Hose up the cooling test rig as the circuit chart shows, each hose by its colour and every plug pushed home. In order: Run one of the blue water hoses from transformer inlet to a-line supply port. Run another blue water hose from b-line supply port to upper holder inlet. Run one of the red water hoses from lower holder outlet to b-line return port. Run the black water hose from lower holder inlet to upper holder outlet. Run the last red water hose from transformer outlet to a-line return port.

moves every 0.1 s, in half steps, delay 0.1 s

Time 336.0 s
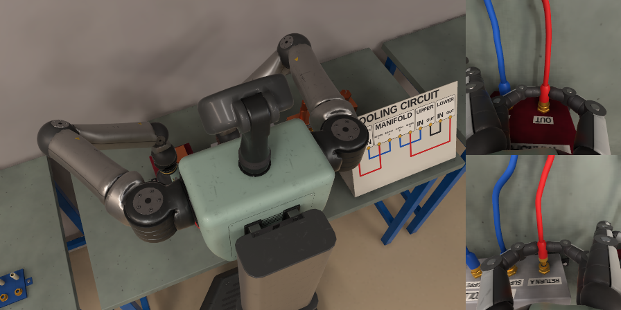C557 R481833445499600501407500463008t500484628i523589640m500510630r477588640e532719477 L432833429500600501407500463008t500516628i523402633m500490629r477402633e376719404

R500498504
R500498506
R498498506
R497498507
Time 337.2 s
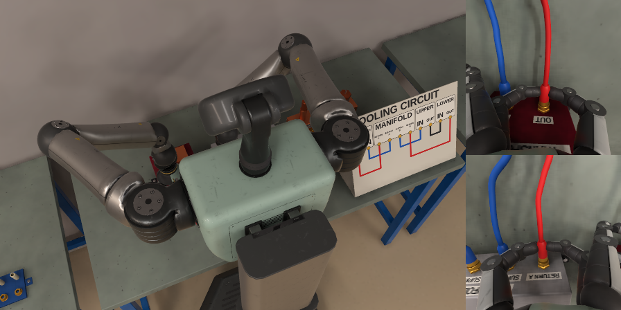C557 R480833448500600501407500463008t500484628i523589640m500510630r477588640e532719477 L432833429500600501407500463008t500516628i523402633m500490629r477402633e376719404

R493498517
R493498519
R501500498 L500500500
hold
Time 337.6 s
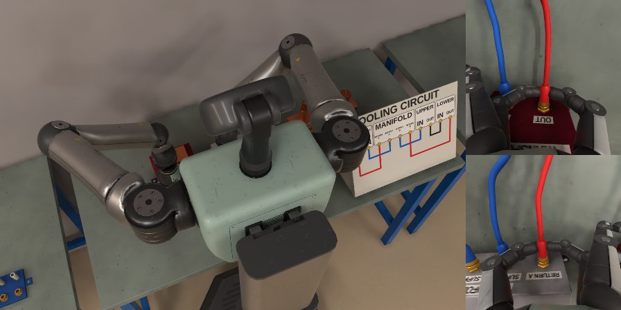C557 R479833448500600501407500463008t500484628i523589640m500510630r477588640e533719477 L432833429500600501407500463008t500516628i523402633m500490629r477402633e376719404

hold
L503498499
hold
hold
R500500500
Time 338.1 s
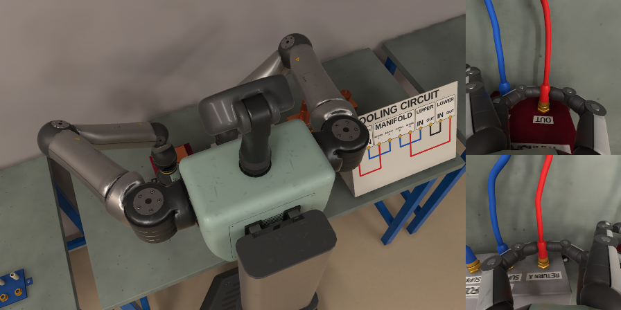C557 R480833448499600501407500463008t500484628i523589640m500510629r477588640e533719477 L432833429500600501407500463008t500516628i523402633m500490629r477402633e376719404

R501500498
R503500497
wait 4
R501500496
hold
hold
R504500495
hold
R505498493
hold
hold
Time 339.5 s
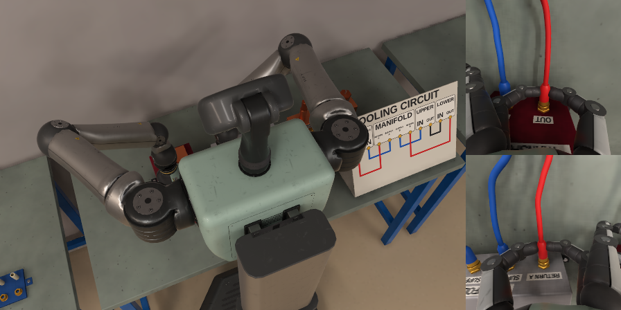C557 R480833448499600501407500463008t500484628i523589640m500510629r477588640e533719477 L432833429500600501407500463008t500516628i523402633m500490629r477402633e376719404

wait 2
R502500494 Lt500494497m500510495
Lt500501500m500501500
Lm500500501
Lm500499500
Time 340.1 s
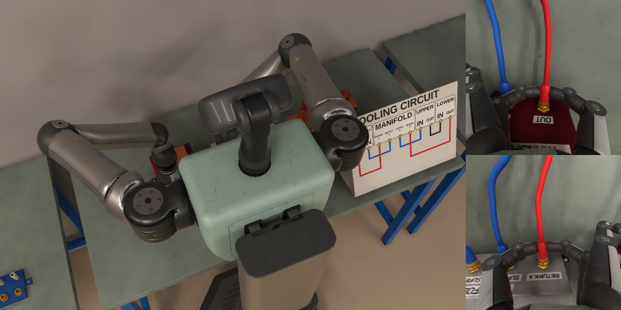C557 R480833448499600501407500463008t500484628i523589640m500510629r477588640e533719477 L432833429500600501407500463010t500517628i523402633m500489630r477402633e376719404

Lt500500499
L501500498t500501499m500499499
Lt500505499m500495499
Lt500506501i500498498m500492500r500498498
Li500497497r500496497
Lt500501501i500496497m500496501
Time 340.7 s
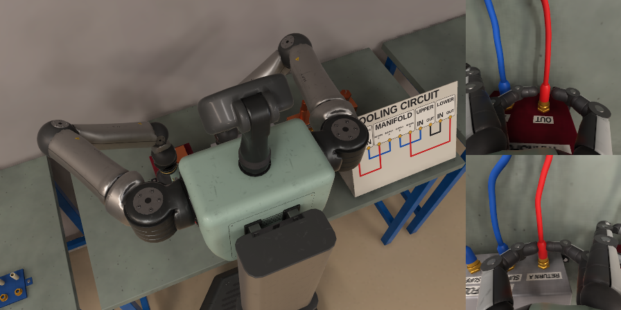C557 R480833448499600501407500463008t500484628i523589640m500510629r477588640e533719477 L432833430500600501407500463021t500522628i523401633m500483630r477402633e376719404

Lt500498501r500497497
Li500498498
Lr500499499
hold
hold
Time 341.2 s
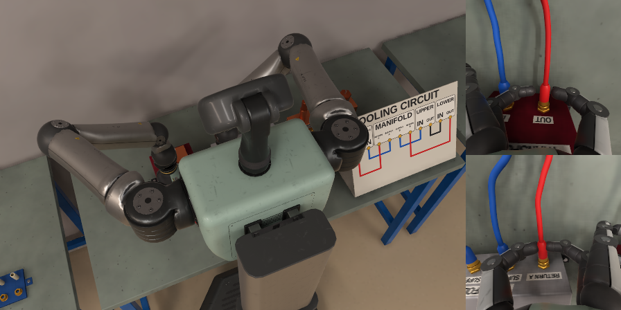C557 R480833448499600501407500463008t500484628i523589640m500510629r477588640e533719477 L432833429500600501407500463023t500521629i523398629m500481630r477397629e376719404

L503492497
L503486497
L502476494
L501466492
L503452488
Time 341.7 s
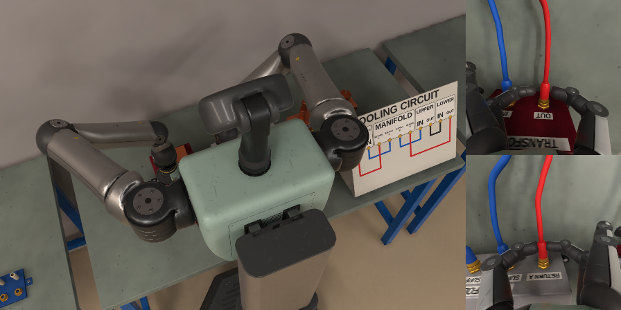C557 R480833448499600501407500463008t500484628i523589640m500510629r477588640e533719477 L432831429500600501407500463023t500521629i523398629m500481630r477397629e376717404

L506442485
L505440481
L504442478e495460490
L499442476
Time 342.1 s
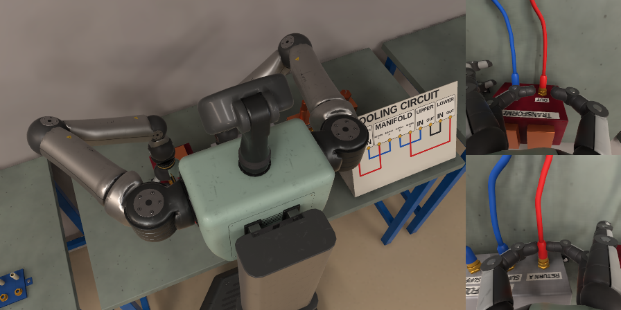C557 R480833448499600501407500463008t500484628i523589640m500510629r477588640e533719477 L432819426500600501407500463023t500521629i523398629m500481630r477397629e374711401

L493444474
L489444472
L484446470
L478446468
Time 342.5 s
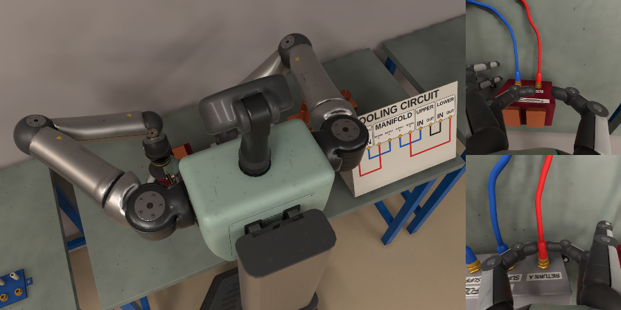C557 R480833448499600501407500463008t500484628i523589640m500510629r477588640e533719477 L431807421500600501407500463023t500521629i523398629m500481630r477397629e370702395

L475448466
L477460472
L487476480e485502466
L491482484e478556470
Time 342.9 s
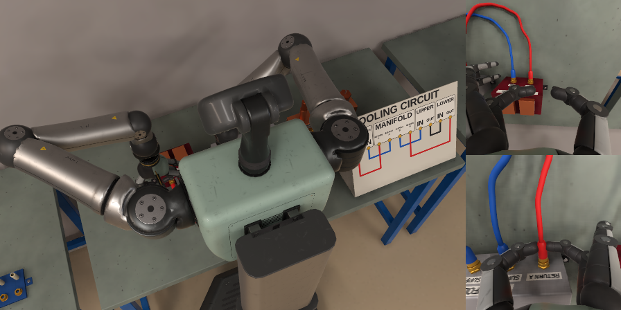C557 R480833448499600501407500463008t500484628i523589640m500510629r477588640e533719477 L425796414500600502407501463023t500521629i523398629m500481630r477397629e365697383

L486484486e476578469
L488492491
L498498495
hold
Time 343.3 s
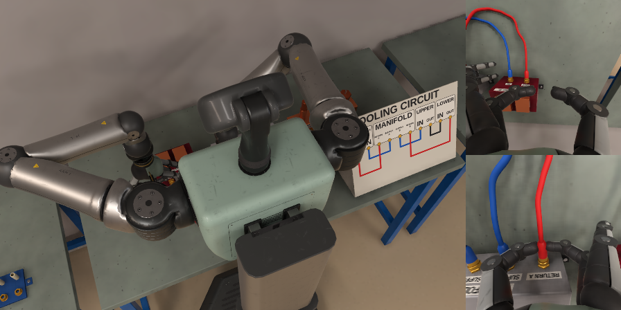C557 R480833448500600501407500463008t500484628i523589640m500510629r477588640e533718477 L422793412500600501407501463023t500521629i523398629m500481630r477397629e361707377

hold
L503498499
Rt500511494m500482489r500499501
Rt500505498m500491496
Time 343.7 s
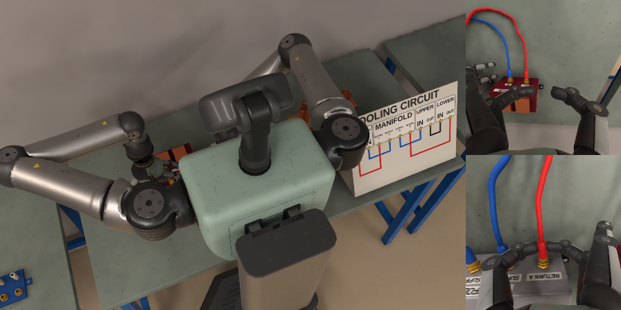C557 R480833448499600501407500463008t500484628i523589640m500510629r477588640e533719477 L422793412500600501407500463023t500521629i523398629m500481630r477397629e361707377

Rt500499500m500499500r500500499
Rm500501500
R504500495r500501499
Rt500500499r500504498
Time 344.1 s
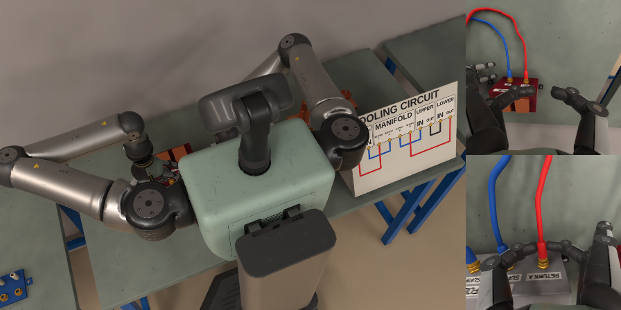C557 R480833448499600501407500463011t500482629i523589640m500511630r477585642e533719477 L422793412500600501407500463023t500521629i523398629m500481630r477397629e361707377

Rt500498499m500501499
Rt500495500i500502498m500506500r500507496
Rt500494500i500506495m500508500r500510493
Rt500496501i500506496r500510492
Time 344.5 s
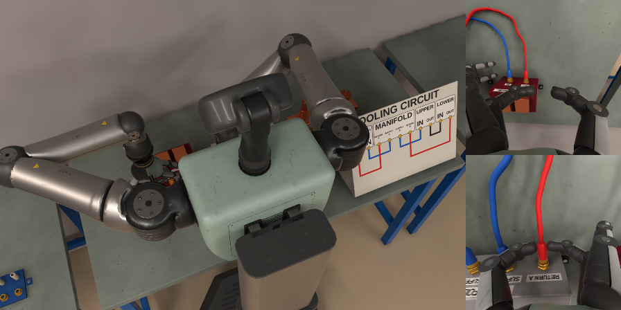C557 R480833447499600501407500463015t500481628i523589640m500513630r477589640e533719477 L422793412500600501407500463023t500521629i523398629m500481630r477397629e361707377

Rt500499501i500513490m500503501
Rt500502501i500511491r500504497
Ri500506495r500505496
Ri500504497r500504496
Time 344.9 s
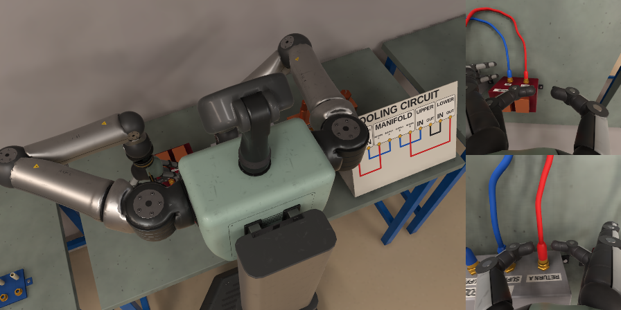C557 R480833447499600501407500463024t500478629i523597634m500519631r477595636e533719477 L422793412500600501407500463023t500521629i523398629m500481630r477397629e361707377

Ri500503498r500504497
Rr500504496
Ri500504496r500504497
R503498499i500504496r500504497
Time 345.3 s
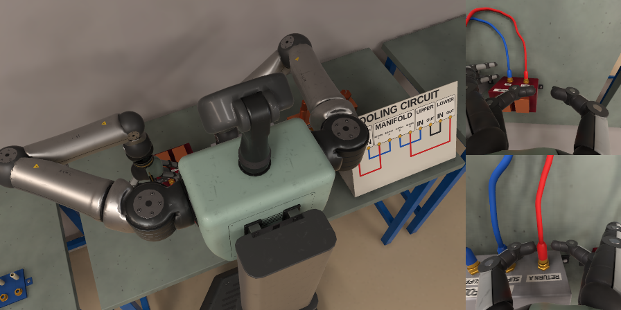C557 R480833447499600501407500463022t500479629i523599633m500519631r477597634e533719477 L422793412500600501407500463023t500521629i523398629m500481630r477397629e361707377

R503490497i500503497r500504496
R504476495r500504497
R505458493r500504497
R508442490
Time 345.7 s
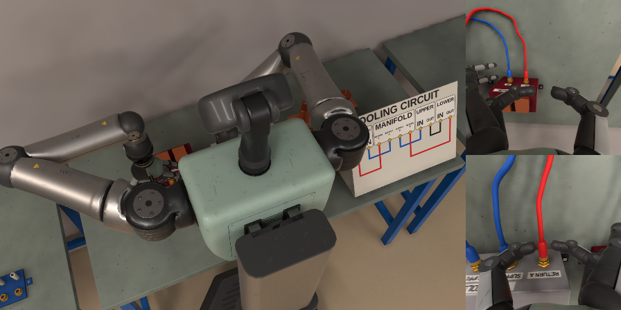C557 R480831447499600501407500463022t500479629i523602629m500519631r477599632e533717477 L422793412500600501407500463023t500521629i523398629m500481630r477397629e361707377

R510428491
R510420491e514442501
R509420493
R510422497
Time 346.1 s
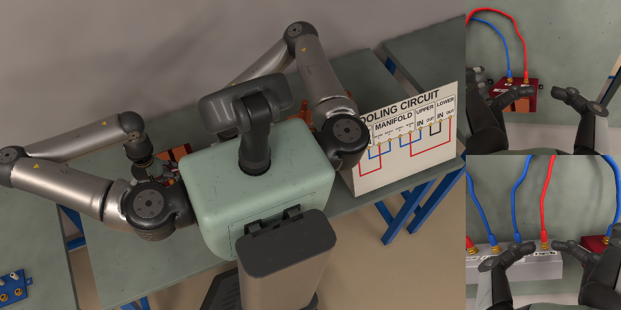C557 R481816445499600501407499463022t500479629i523602629m500519631r477602630e536707478 L422793412500600501407500463023t500521629i523398629m500481630r477397629e361707377

R512434498
R510448497
R508468497
hold
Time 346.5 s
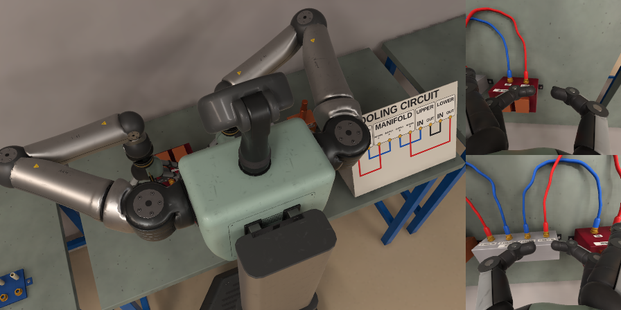C557 R483801445499600501407500463022t500479629i523602629m500519631r477602630e540697477 L422793412500600501407500463023t500521629i523398629m500481630r477397629e361707377

hold
hold
hold
hold
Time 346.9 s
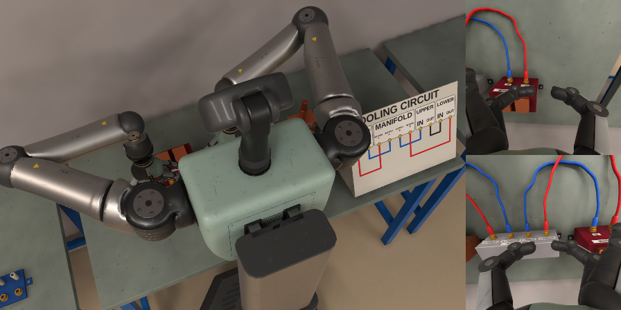C557 R483800445499600501407500463022t500479629i523602629m500519631r477602630e541696477 L422793412500600501407500463023t500521629i523398629m500481630r477397629e361707377

R503500499e496494499 L503500499
Re494492500 Le500496504
Re495494502 Le500494504
Re495494502 Le502490505
